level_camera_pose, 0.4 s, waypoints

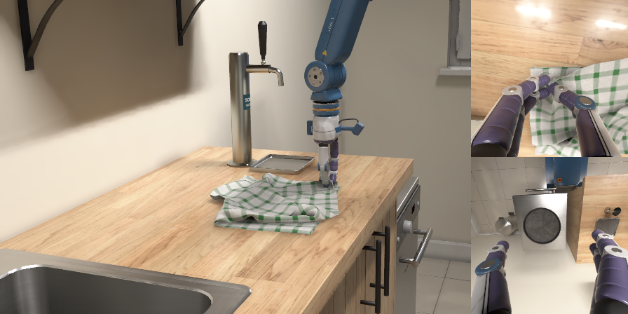R 375 6 1960, 0 100 0, -41 0 -91, 126, tips 0 -75 146, 12 74 147, -12 74 147. L 192 403 1432, 1 100 -1, -33 0 -94, 0, tips 0 5 147, 12 -7 148, -12 -6 147. Camera 1340, -1 23 97, 100 4 0
R594502740500600500459500409126t500500500i500500500m500500500 L548601608501600499467500406000t500500500i500500500m500500500

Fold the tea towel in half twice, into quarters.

L548601608500600499467499406018t500514499i500488499m500487499
